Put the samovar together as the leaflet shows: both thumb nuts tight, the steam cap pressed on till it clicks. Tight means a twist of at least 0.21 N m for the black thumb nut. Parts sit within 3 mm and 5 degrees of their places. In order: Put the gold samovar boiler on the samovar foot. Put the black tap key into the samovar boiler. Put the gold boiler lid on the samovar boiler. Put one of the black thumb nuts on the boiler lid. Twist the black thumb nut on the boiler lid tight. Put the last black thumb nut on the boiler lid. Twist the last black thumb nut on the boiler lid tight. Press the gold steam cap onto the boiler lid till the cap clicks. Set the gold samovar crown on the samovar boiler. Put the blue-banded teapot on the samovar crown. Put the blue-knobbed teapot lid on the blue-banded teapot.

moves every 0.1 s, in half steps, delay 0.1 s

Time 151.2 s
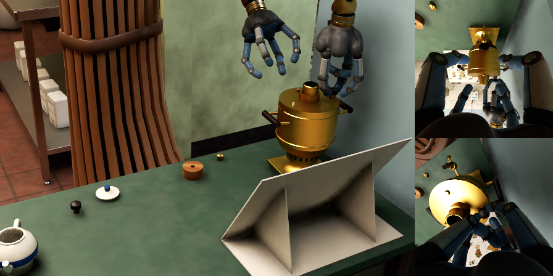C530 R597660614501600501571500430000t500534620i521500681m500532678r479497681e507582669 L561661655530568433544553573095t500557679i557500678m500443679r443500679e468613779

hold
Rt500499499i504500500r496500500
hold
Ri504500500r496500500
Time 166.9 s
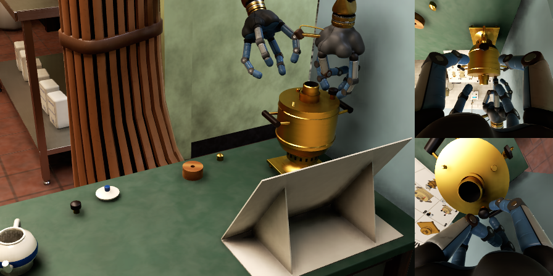C530 R597660614500600500580500559000t500534622i530500679m500532678r470500679e504587662 L561661655530568433544553573095t500557679i557500678m500443679r443500679e468614779

R496498500500446500500t500500499
R496498498501482498500
R497498501
hold
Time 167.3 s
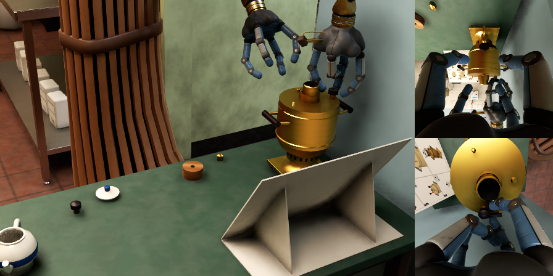C530 R597660614500600500548500588000t500534622i530500679m500532678r470500679e502588659 L561661655530568433544553573095t500557679i557500678m500443679r443500679e468614779

Rt500500501
Rt500500502
R497498501500500500500t500500501i496500500r504500500
Rt500500498
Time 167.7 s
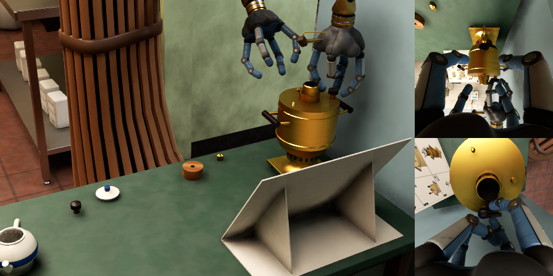C530 R597660615500600500549500587000t500534623i530500679m500532678r470500679e502588659 L561661655530568433544553573095t500557679i557500678m500443679r443500679e468614779

Rt500500498i496500500r504500500
Ri496500500r504500500
Ri496500500r504500500
Ri496500500r504500500
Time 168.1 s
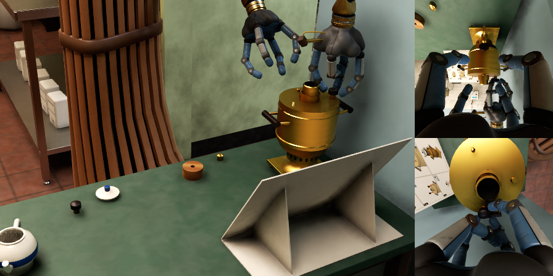C530 R597660615500600500548500587000t500534622i525500679m500532678r475500679e502588659 L561661655530568433544553573095t500557679i557500678m500443679r443500679e468614779

R496498498t500500499i496500500r504500500
Ri496500500r504500500
Ri496500500r504501500
Ri496499500
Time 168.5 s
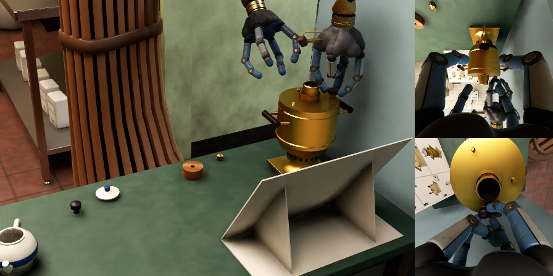C530 R597660614500600500548500587000t500534621i521500680m500532678r477500680e502588659 L561661655530568433544553573095t500557679i557500678m500443679r443500679e468614779

Rt500500501r505500499
Ri494498499r506500498
Ri493498497r508499497
R496500500500518500500t500499498i491498496r509499496
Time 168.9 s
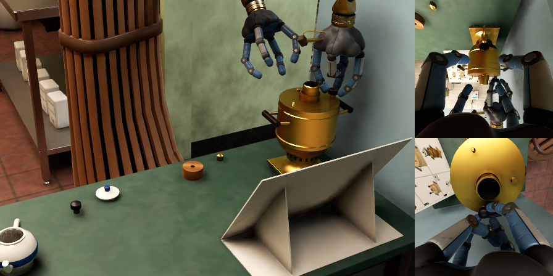C530 R597660614500600500549500587000t500534622i521500681m500532678r478500681e502588659 L561661655530568433544553573095t500557679i557500678m500443679r443500679e468614779

R496500500500552500500t500499499
R496500500500574500500
R496500500500580500500e513488515
R496500500500562500500
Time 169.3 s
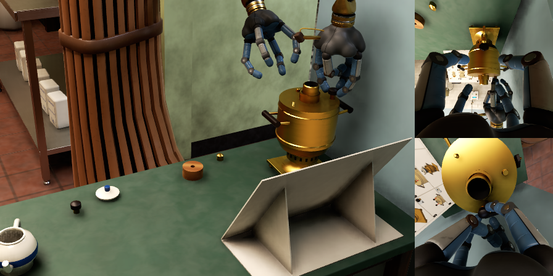C530 R597660615500600500575500567000t500533621i520498681m500532678r478502681e503588661 L561661655530568433544553573095t500557679i557500678m500443679r443500679e468614779

R496500500500528500500
hold
R494500499499500502500
hold
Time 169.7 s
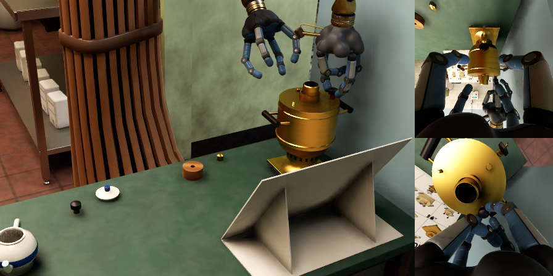C530 R597660615501600500590499543000t500533621i520498681m500532678r478502681e504587663 L561661655530568433544553573095t500557679i557500678m500443679r443500679e468613779

hold
R496500498500534500500
R496500498500568500500
R496500500500580500500
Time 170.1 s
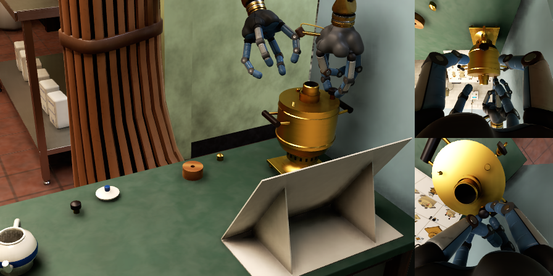C530 R597660614500600500594500533000t500533621i520498681m500532678r478503681e504586663 L561661655530568433544553573095t500557679i557500678m500443679r443500679e468613779

R496500500500574500500
R496500500500546500500e511490510
R496500500500516500500
hold
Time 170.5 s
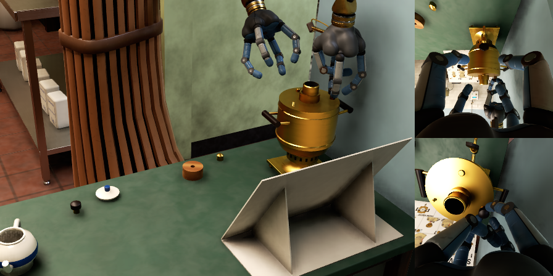C530 R597660614500600500599500484000t500533621i520498681m500532678r478503681e506585666 L561661655530568433544553573095t500557679i557500678m500443679r443500679e468614779

hold
R495500497500532500500
R495500497500568500500
R496498498500580500500
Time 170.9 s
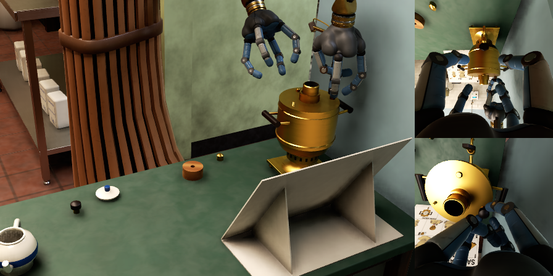C530 R597660614500600500596500473000t500533621i520498681m500532678r478503681e506584667 L561661655530568433544553573095t500557679i557500678m500443679r443500679e468614779

R496498500500574500500t500500499i493501497r507496497
R496498498500546500500i493503497r506497497
R496498498500516500500t500501500i493504497
Rt500501502i493505497r505498497
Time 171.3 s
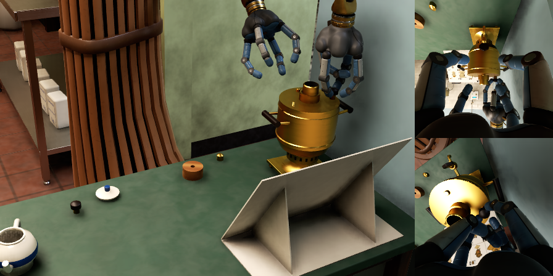C530 R597660614500600501571500430000t500533620i521495681m500532678r479503681e507583669 L561661655530568433544553573095t500557679i557500678m500443679r443500679e468614779

hold
Ri504500500r496500500
hold
Rt500499498i504500500r496500500
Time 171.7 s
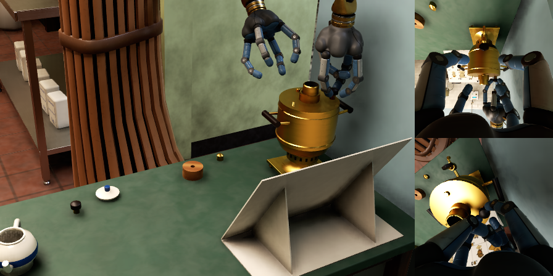C530 R597660614500600501571500429000t500534622i521495681m500532678r478503680e507583669 L561661655530568433544553573095t500557679i557500678m500443679r443500679e468614779

Ri505500500r496500500
Ri503501500r497499500
Ri504503500r497498499
R497498501i504503499r497498499
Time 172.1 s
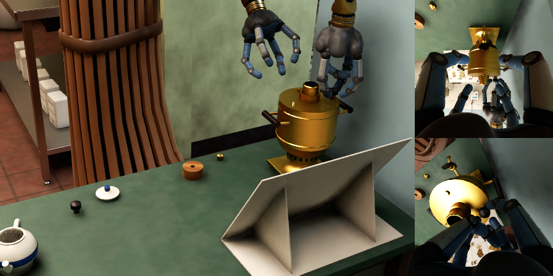C530 R597660614500600500571500429000t500534620i527495681m500532678r473503680e507583669 L561661655530568433544553573095t500557679i557500678m500443679r443500679e468614779

Rt500501501i504503500r498498499
Rt500501502i501502499
Rr499499500
hold
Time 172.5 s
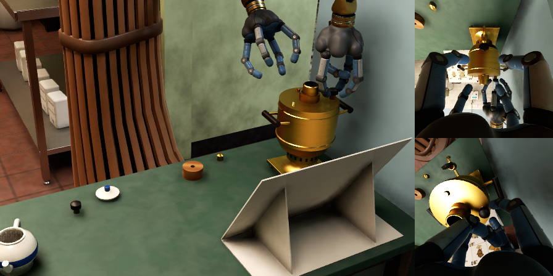C530 R597660614500600500571500429000t500535622i530500680m500532678r471500679e507583669 L561661655530568433544553573095t500557679i557500678m500443679r443500679e468614779

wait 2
R497498501500460500500t500500501
R497500501500418500500e496504485
R496500500500404500500t500500499
R496498500500404500500t500500499
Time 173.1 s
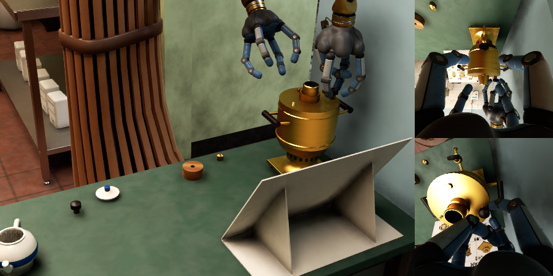C530 R597660614500600500589500454000t500535623i529500679m500532678r470500679e507584667 L561661655530568433544553573095t500557679i557500678m500443679r443500679e468614779

R496498498501404498500
R496500498501404498500e495506482
R497500501500404500500t500500501
R497498501500404500500t500500503
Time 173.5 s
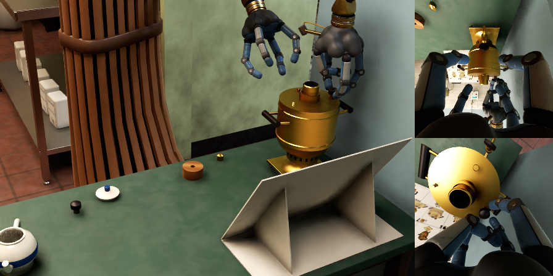C530 R597660614500600500597500526000t500535622i530500679m500532678r470500679e504586664 L561661655530568433544553573095t500557679i557500678m500443679r443500679e468614779

R497498501500404500500t500500501
R498498499501412498500t500500499
R497498501501446498500
R496498500500482500500
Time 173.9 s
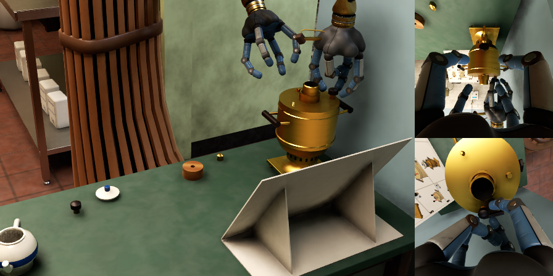C530 R597660615500600500556500583000t500535623i530500679m500532678r470500679e502588660 L561661655530568433544553573095t500557679i557500678m500443679r443500679e468614779

hold
Rt500500501
R498498499501500498500t500500502i496500500r504500500
Rt500500501
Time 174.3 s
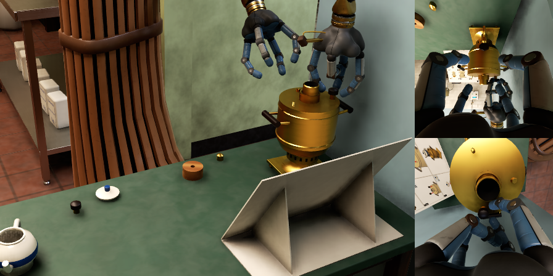C530 R597660615500600500549500587000t500535622i530500679m500532678r470500679e502588659 L561661655530568433544553573095t500557679i557500678m500443679r443500679e468614779

Rt500500498i496500500r504500500
Rt500500498i496500500r504500500
Ri496500500r504500500
Ri496500500r504500500
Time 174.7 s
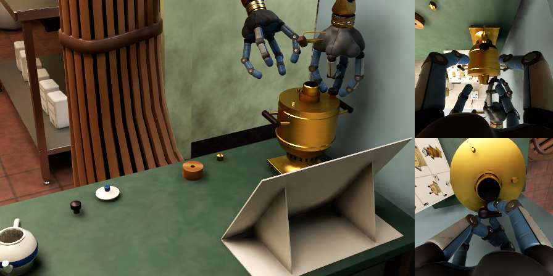C530 R597660614500600500548500588000t500535622i525500680m500532678r475500679e502588659 L561661655530568433544553573095t500557679i557500678m500443679r443500679e468614779

Rt500500499i496500500r504500500
Ri495500500r504500500
Rr504499500
Rt500500501i494501498
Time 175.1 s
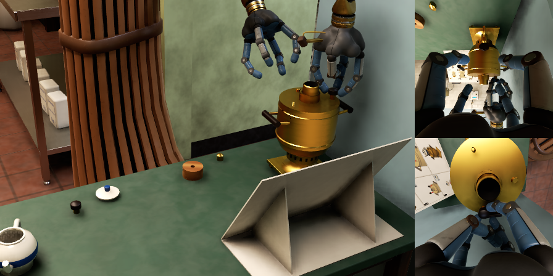C530 R597660614500600500548500588000t500535621i522500680m500532678r477500680e502588659 L561661655530568433544553573095t500557679i557500678m500443679r443500679e468614779

Ri492501497r505499499
Ri491501496r507499498
Rr509499496
R496500500500506500500t500499499i491501496r509500496
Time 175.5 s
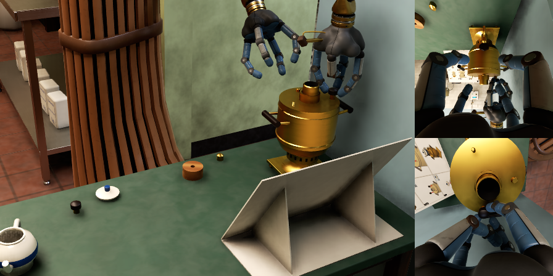C530 R597660614500600500548500588000t500535622i520500681m500532678r478500681e502588659 L561661655530568433544553573095t500557679i557500678m500443679r443500679e468614779

R496500500500534500500
R496500500500564500500e514488513
R497500501500578500500
R497500501500576500500
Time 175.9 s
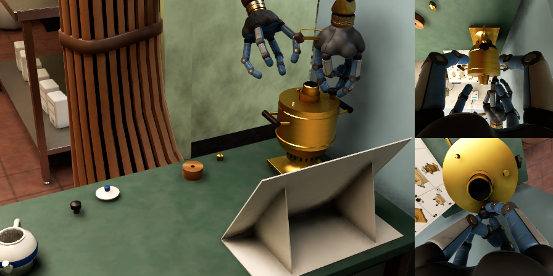C530 R597660614500600500574500567000t500534621i520498681m500532678r478503681e503588661 L561661655530568433544553573095t500557679i557500678m500443679r443500679e468614779

R496500500500548500500
hold
hold
hold
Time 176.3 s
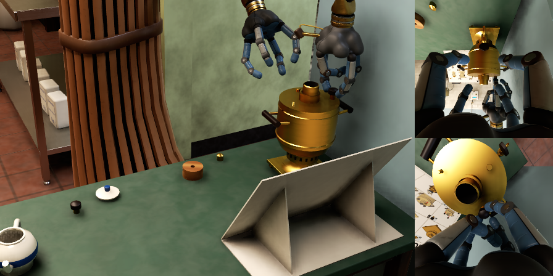C530 R597660614500600500590500543000t500534621i520496680m500532678r478505681e504587663 L561661655530568433544553573095t500557679i557500678m500443679r443500679e468613779

R498500499500534500500
R498500499502568501500
R497498501500580500500
R500498500500576500500t500500499i494505498r508496497e514486513
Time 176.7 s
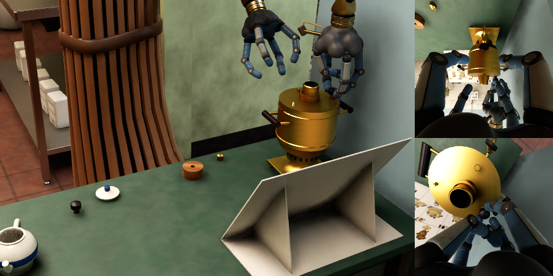C530 R597660614500600501599500512000t500534621i519494680m500532678r479504681e504586664 L561661655530568433544553573095t500557679i557500678m500443679r443500679e468613779

R500498500500548500500i495506498r507498497
Rt500501500r506499497
Rt500501502i495507498
hold
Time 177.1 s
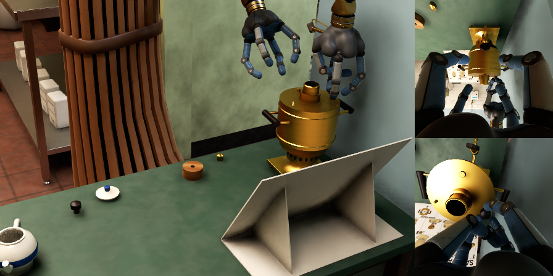C530 R596661614500600500598500483000t500534620i519494680m500532678r479504681e506585666 L561661655530568433544553573095t500557679i557500678m500443679r443500679e468614779

Ri504500500r496500500
Rt500499499
Ri504500500r496500500
Ri504500500r496500500
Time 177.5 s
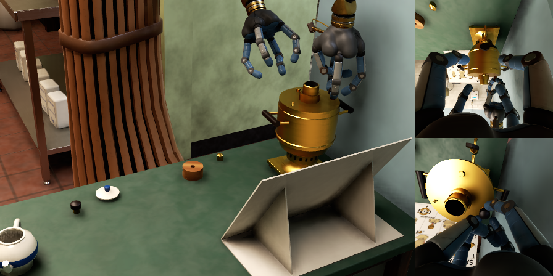C530 R597660614500600500599500483000t500534621i522494680m500532678r476504681e506585666 L561661655530568433544553573095t500557679i557500678m500443679r443500679e468614779

Rt500500499i504502500r496499500
Ri504504500r496498500
Rt500500501i504504500r496497500
Rt500500502i504503500r498498499
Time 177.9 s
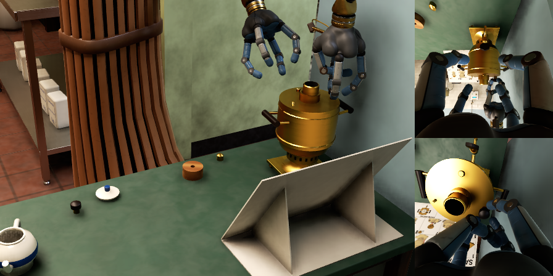C530 R597660614500600500599500483000t500534620i526497680m500532678r471502681e506585666 L561661655530568433544553573095t500557679i557500678m500443679r443500679e468614779

Ri504502500
Ri502501499
Rr500499499
Ri500501499
Rt500500501
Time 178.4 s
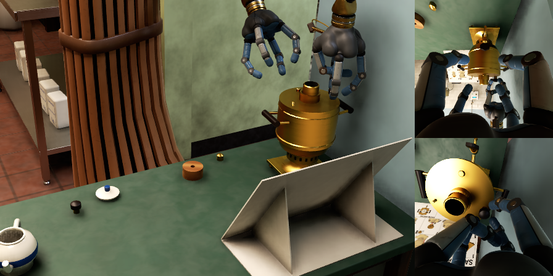C530 R597660614500600500599500483000t500534622i530499679m500532678r470501679e506585666 L561661655530568433544553573095t500557679i557500678m500443679r443500679e468614779

R497496501500502500500t500501500
R497490501500508500500t500500499
R496484500500514500500t500500499
R496480498500518500500
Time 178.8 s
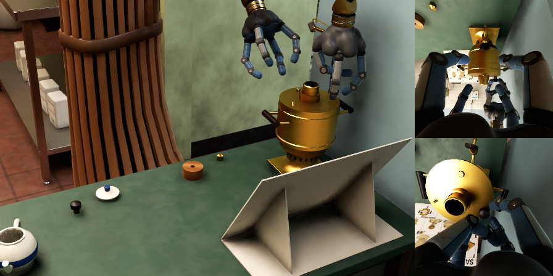C530 R597660614500600500598500481000t500535622i530500679m500532678r470500679e506584666 L561661655530568433544553573095t500557679i557500678m500443679r443500679e468614779

R496480498500518500500
R497480501500518500500t500500501
R497480501500516500500t500500502
R497486501500510500500t500500501
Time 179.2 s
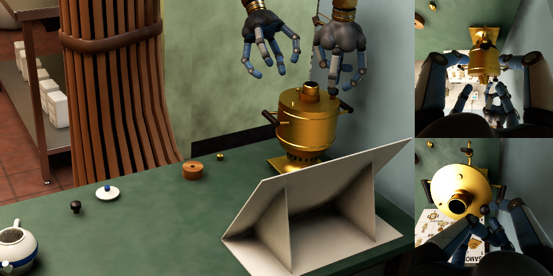C530 R597656614500600500595500467000t500534622i530500679m500532678r470500679e506584668 L561661655530568433544553573095t500557679i557500678m500443679r443500679e468614779

Rt500500499
hold
hold
Rt500495513
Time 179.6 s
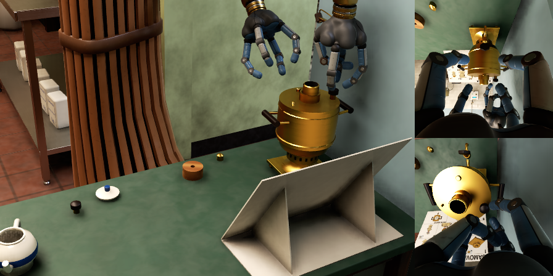C530 R597654614500600500593500463000t500534622i530500679m500532678r470500679e507583668 L561661655530568433544553573095t500557679i557500678m500443679r443500679e468614779

Rt500493517
Rt500492516
Rt500491515
Rt500493509
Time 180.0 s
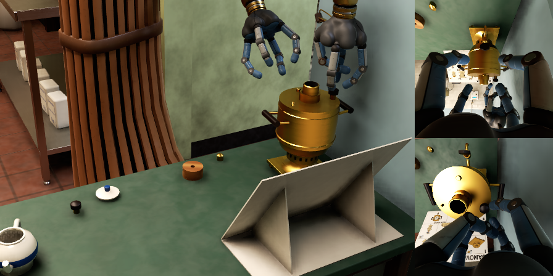C530 R597654614500600500593500463000t500528638i530500679m500532678r470500679e507583668 L561661655530568433544553573095t500557679i557500678m500443679r443500679e468614779

Rt500493507
Rt500493507
Rt500491508
Rt500490509
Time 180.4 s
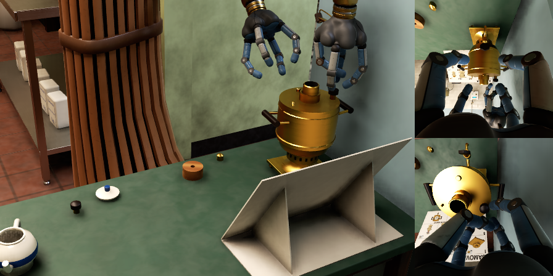C530 R597654614500600500593500463000t500518650i530500679m500532678r470500679e507583668 L561661655530568433544553573095t500557679i557500678m500443679r443500679e468614779

Rt500489510
Rt500489510
Rt500489509
Rt500493502
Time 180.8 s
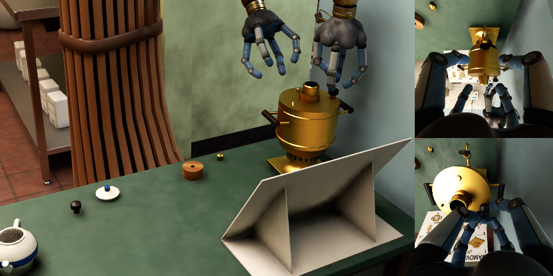C530 R597654614500600500593500463008t500504663i530500679m500532678r470500679e507583668 L561661655530568433544553573095t500557679i557500678m500443679r443500679e468614779

Rt500494502
Rt500494502
Rt500494502
Rt500494502
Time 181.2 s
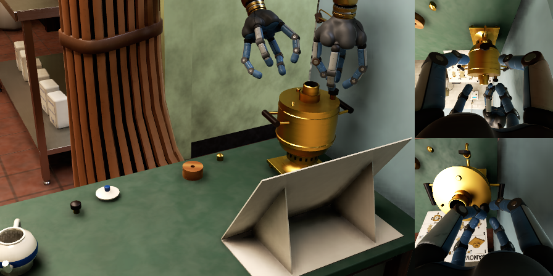C530 R597654614500600500593500463018t500495668i530500679m500532678r470500679e507583668 L561661655530568433544553573095t500557679i557500678m500443679r443500679e468614779

Rt500494502
Rt500493501
Rt500489505
Rt500484508
